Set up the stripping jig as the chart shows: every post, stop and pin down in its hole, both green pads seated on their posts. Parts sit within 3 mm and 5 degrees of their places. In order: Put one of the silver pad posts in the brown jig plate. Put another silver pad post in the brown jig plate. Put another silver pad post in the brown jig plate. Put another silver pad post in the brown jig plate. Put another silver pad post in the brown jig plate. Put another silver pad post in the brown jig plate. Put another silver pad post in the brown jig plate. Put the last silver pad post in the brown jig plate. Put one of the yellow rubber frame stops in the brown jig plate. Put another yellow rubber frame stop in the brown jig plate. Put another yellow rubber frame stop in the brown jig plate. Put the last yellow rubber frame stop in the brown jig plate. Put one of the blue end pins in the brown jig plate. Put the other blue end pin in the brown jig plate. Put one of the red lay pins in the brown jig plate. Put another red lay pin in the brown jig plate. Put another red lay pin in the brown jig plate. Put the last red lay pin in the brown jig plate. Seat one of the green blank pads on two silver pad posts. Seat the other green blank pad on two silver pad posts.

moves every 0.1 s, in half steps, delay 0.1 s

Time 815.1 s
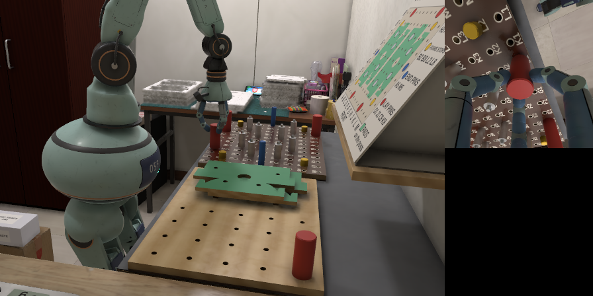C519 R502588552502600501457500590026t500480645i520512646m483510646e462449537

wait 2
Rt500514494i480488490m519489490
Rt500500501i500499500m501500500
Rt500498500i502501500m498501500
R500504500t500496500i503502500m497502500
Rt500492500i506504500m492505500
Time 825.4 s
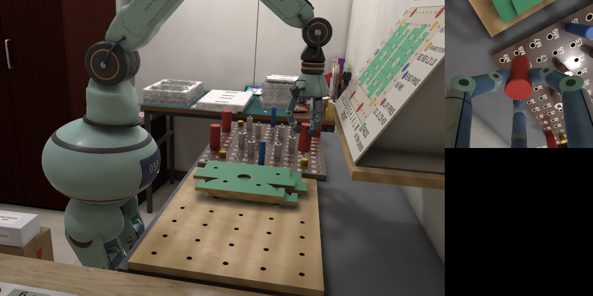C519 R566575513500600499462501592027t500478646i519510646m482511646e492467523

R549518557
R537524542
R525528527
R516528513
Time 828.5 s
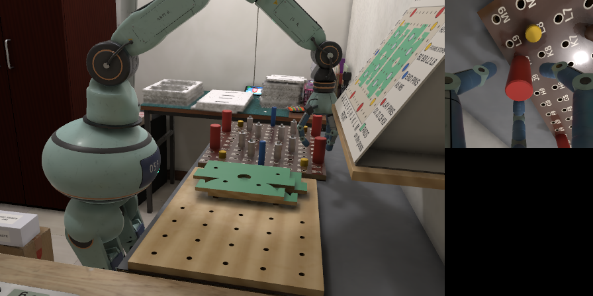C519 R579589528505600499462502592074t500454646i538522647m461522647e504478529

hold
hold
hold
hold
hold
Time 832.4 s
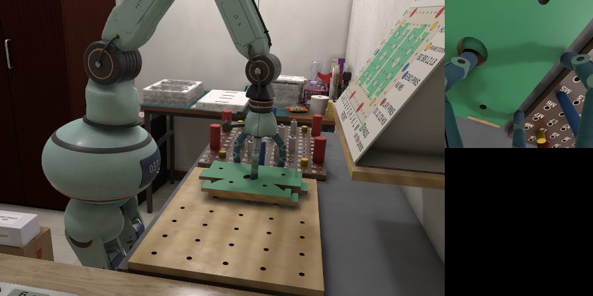C519 R532596493500600500519500598116t500434646i557533647m443533647e484463512

R503506499
R485510504
R484508502
hold
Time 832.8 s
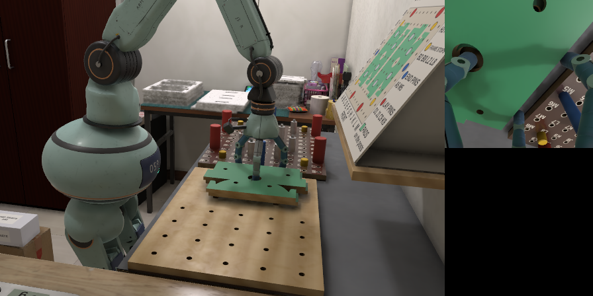C519 R532598493500600500518500598116t500434646i557533647m443533647e486464511

hold
hold
Rt500525501i490494500m510494500
R499500502t500529501
Rt500527500
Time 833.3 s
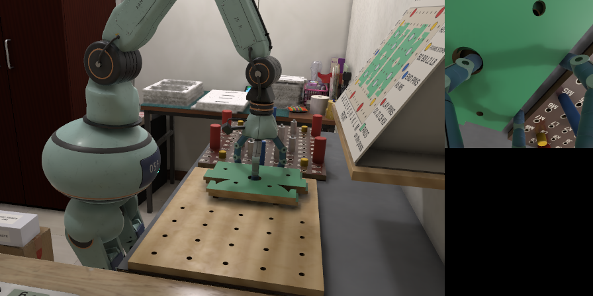C519 R531598493500600500518500598101t500446648i552531647m447531647e485463511

Rt500527496i494495499m508494499
Rt500527495i493492499m509491499
Rt500529494i491487499m510486499
Rt500530493i490482499m511480499
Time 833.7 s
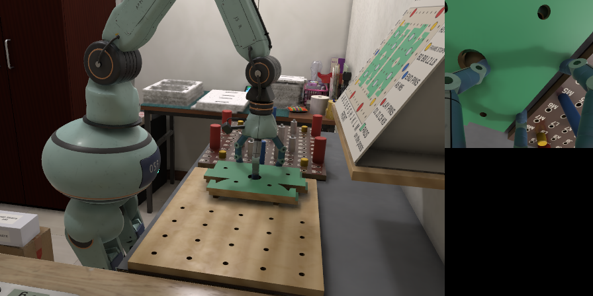C519 R531598493500600499518501598093t500454649i549533646m451534646e485463511

Rt500531492i489477499m511476499
hold
Ri489476499
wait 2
R500500500
R500498500
R500498500
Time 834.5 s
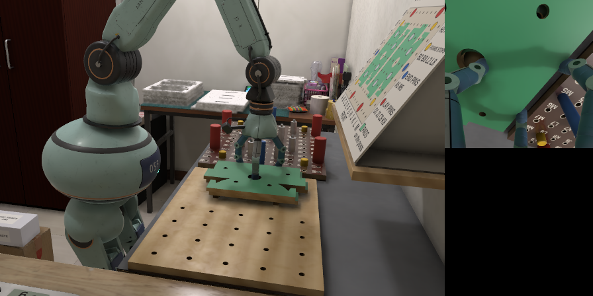C519 R531598493500600499518501598095t500452649i549533646m451533646e485463512

R501496498
R500490500
R500484500
R500476500
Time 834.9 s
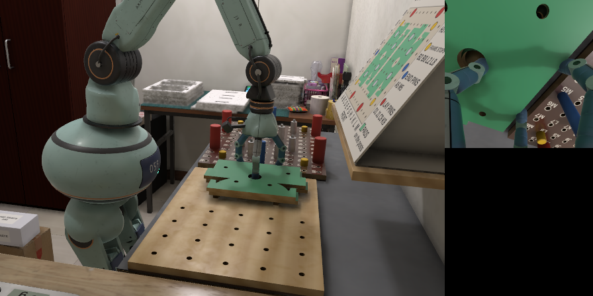C519 R531597493500600500518500598095t500451649i549533646m451533646e484463512

R503466502
R505452511
R506446523
R509444544
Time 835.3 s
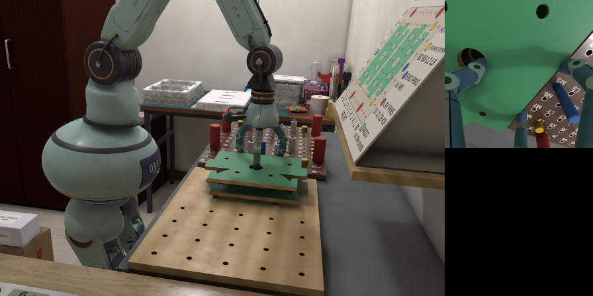C519 R532589494500600500518500598095t500451649i549533646m451533646e480459514

R512450565
R513460585
R517470600
R520482607
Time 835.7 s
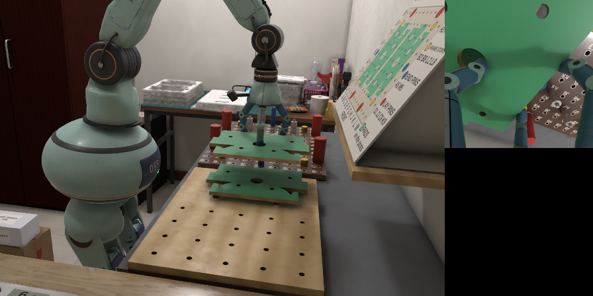C519 R534579508500600500518500598095t500451649i548533646m451533646e474454521

R521490605
R522498604
R520500603
R519502594
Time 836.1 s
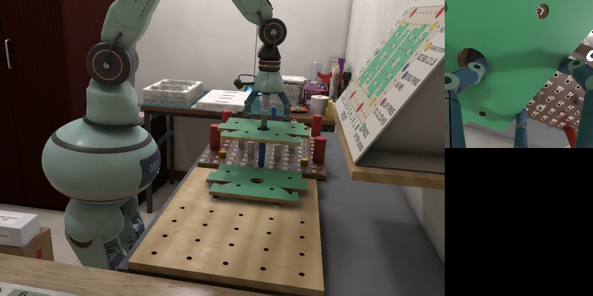C519 R539576531500600499518501598095t500451649i548533646m452533646e475454530

R517506583
R513510574
R513512567
R509520554
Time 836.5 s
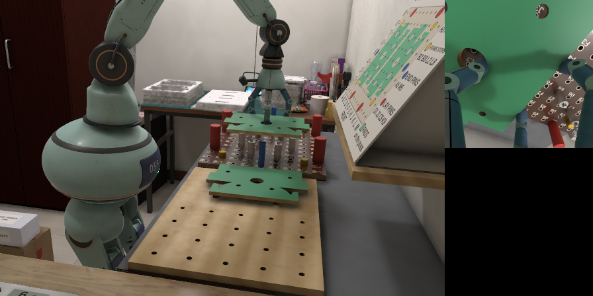C519 R542577550500600500518500598095t500451649i548533646m452533646e479457537

R506526542
R504528527
R504528512
R502522504
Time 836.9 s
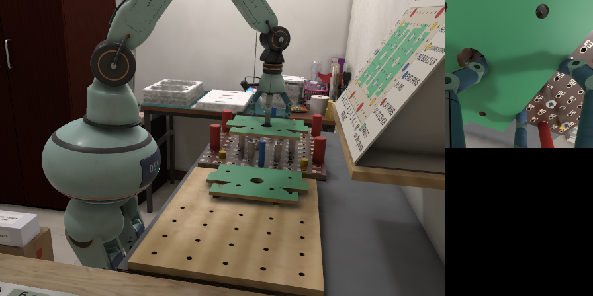C519 R544583559500600500518500598095t500451649i548533646m452533646e483460542

R500514500
R500506500
R500502500
hold
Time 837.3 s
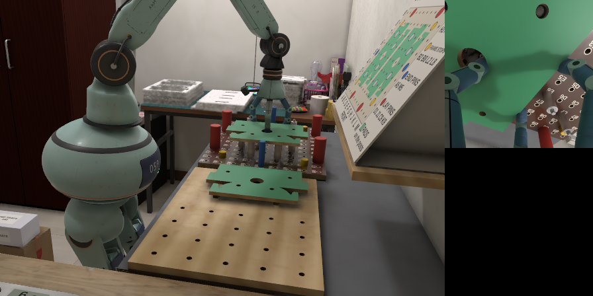C519 R544587560500600500518500598094t500451649i548533646m452533646e486462543

hold
R498502499494502501500
R497506501492502502500
R499510502
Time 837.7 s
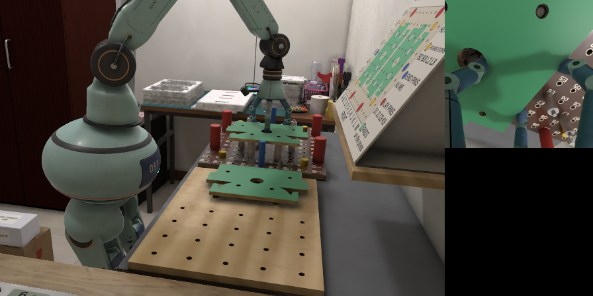C519 R544587560500600498519502598094t500451649i548533646m452533646e486462543

R500510500497500501500
R500510500
R500512500
R500512500
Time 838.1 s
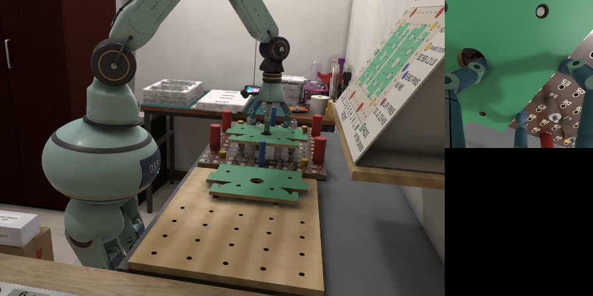C519 R544590560500600497519503598094t500451649i548533646m452533646e487464544

R500512500
hold
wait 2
R500504500t500518497i499497500m501497500
Rt500501500i500500501m500500501
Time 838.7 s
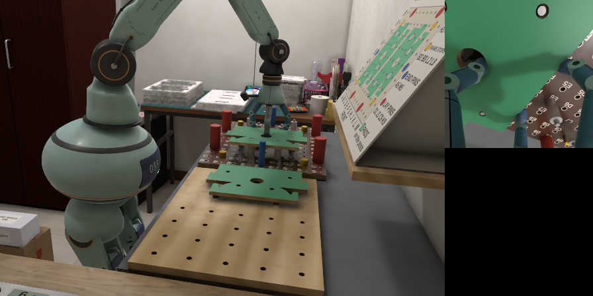C519 R544591560500600496519504598094t500451649i548533646m452533646e489465545

R500502500t500498500i502501500m498501500
R501498503t500495500i504500500m496500500
R501484503t500486500i510502500m490502500
R501470496t500485498i510501500m490501500
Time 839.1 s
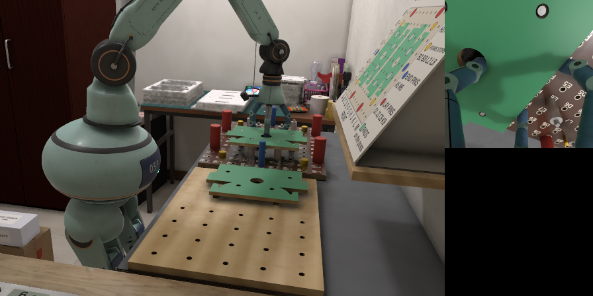C519 R544591560499600496519504598100t500447649i550535646m450535646e489465545

R503464466t500489498i504499500m496498500
R510466435t500497498
R509474410502500501500i499498500
R506482398m500499500
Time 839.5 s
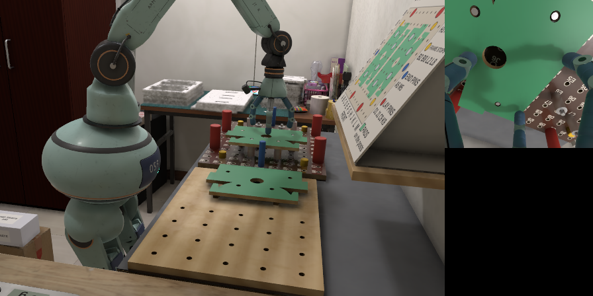C519 R545584553500600496519504598117t500434647i557535647m443534646e485461541

R497492392500500500500i500499500
R491498391501500498500
R483502395
R478504396500498500500
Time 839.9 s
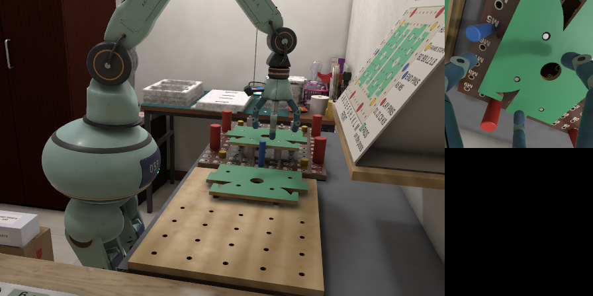C519 R545582530500600498519502598116t500434647i557534647m443534646e482459530

R470508398
R463514401500500500500
R464520413500500500500
R465528426500500500500
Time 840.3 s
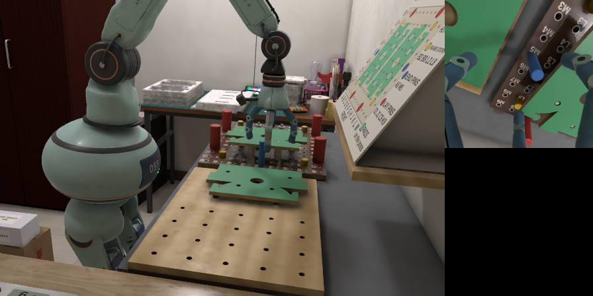C519 R538584507500600500518500598116t500434647i557533646m443534646e480458520

R475536447
R483538467
R490530486
R497520498
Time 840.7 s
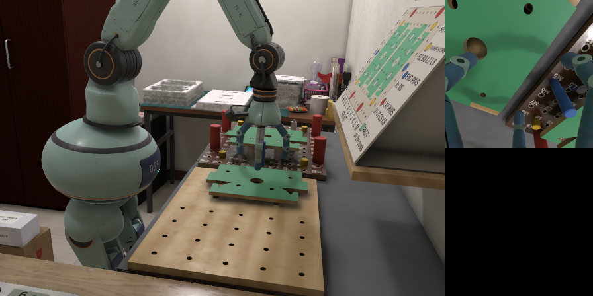C519 R533591495500600500518500598116t500434647i557533646m443534646e482460514

R500510500
R500504500
hold
hold
R503506499
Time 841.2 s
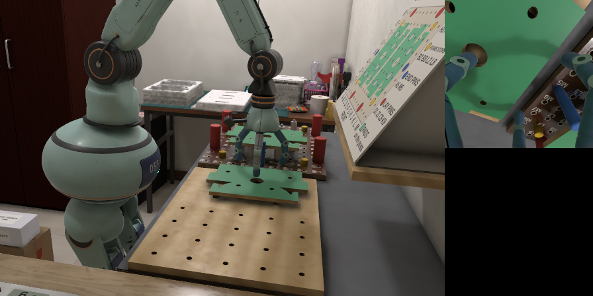C519 R532594495500600500518500598116t500434647i557533646m443534646e483462513

R504516498
R504522498
R503522499
R503518499500498500500
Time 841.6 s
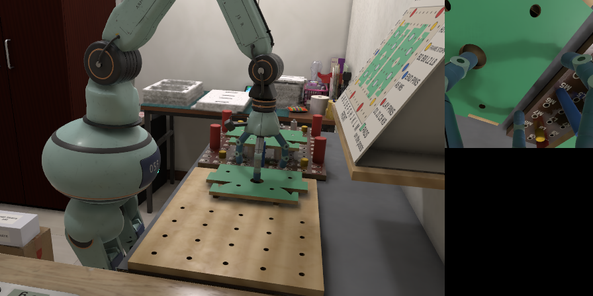C519 R533597494500600500518500598116t500434647i557533646m443534646e485463512

R501512498
R500506500
hold
hold
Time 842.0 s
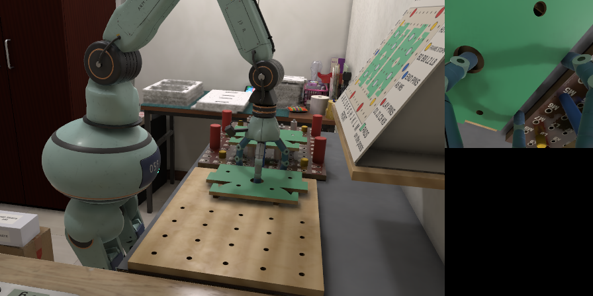C519 R533600494500600500517500598116t500434647i557533646m443534646e487465511

hold
Rt500521500i490494500m510494500
Rt500528501
Rt500527499
Rt500527497i492493500m507494500
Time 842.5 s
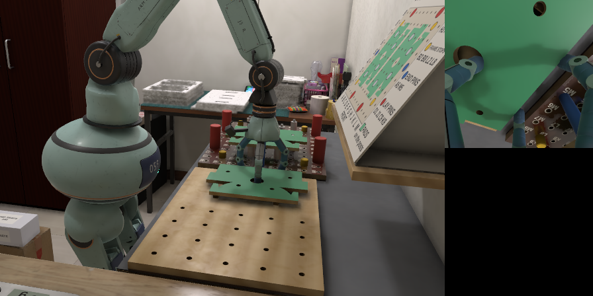C519 R533600494500600500517500598100t500447648i551531646m449531646e487465512

Rt500528496i489487499m510488500
Rt500529495i487481500m514481500
Rt500530494i489476499m511477499
Rt500531493i489476499m511476499
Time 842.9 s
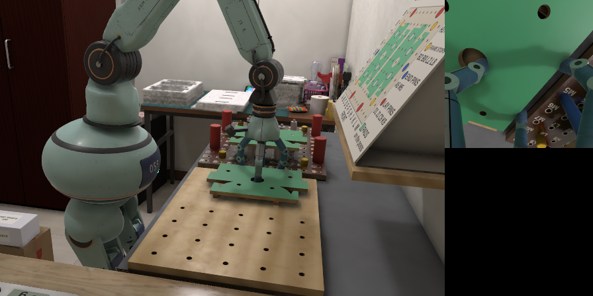C519 R533600494500600499517501598097t500451649i550534646m450534646e487465512

Rm511476499
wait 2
R501500498
R501498498
R500496500
R500494500
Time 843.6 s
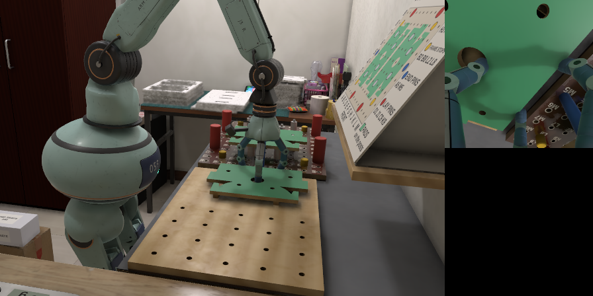C519 R533599494500600499517501598096t500450649i549533646m450533646e487465512

R500490500
R500484500
R500476500
R501466503
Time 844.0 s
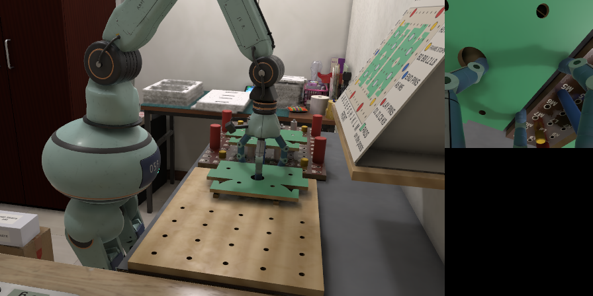C519 R533597494500600500517500598096t500450649i549533646m450532646e486464512

R502452511
R504440522
R507438543
R512440565
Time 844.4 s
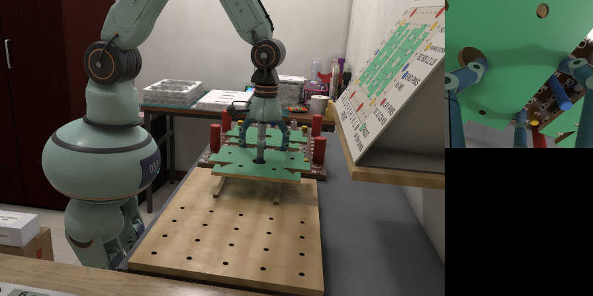C519 R534586498500600500517500598096t500450649i549533646m450532646e480459515

R514454584
R515468597
R517480605
R517490608
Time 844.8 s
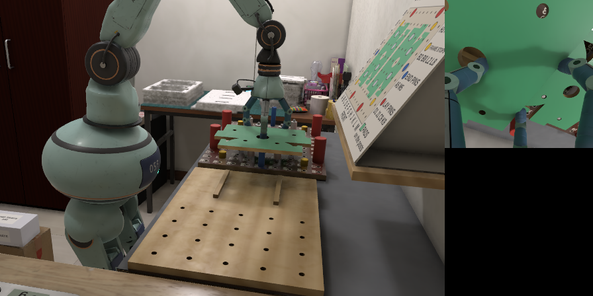C519 R537577517500600499517501598096t500450649i549533646m451532646e474454524

R520496607
R521498605
R520500607
R519500609
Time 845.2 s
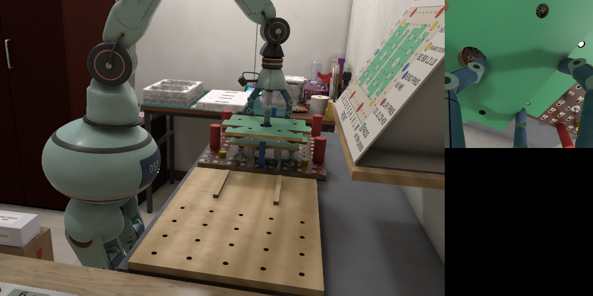C519 R541576541500600499517501598096t500450649i549533646m451532646e476455533

R518500606
R519498609502502501500
R520498610
R520498610
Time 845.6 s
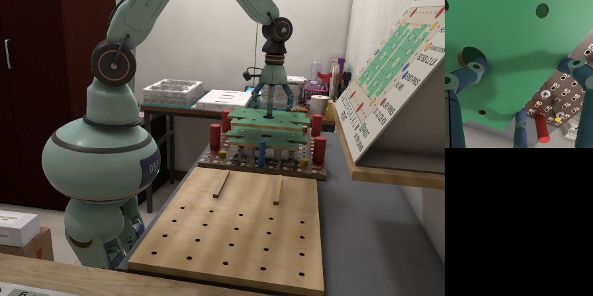C519 R546576565499600500518501598096t500450649i549532646m451532646e481458542

R520500603
R519502602501500498500
R516504595
R513506588
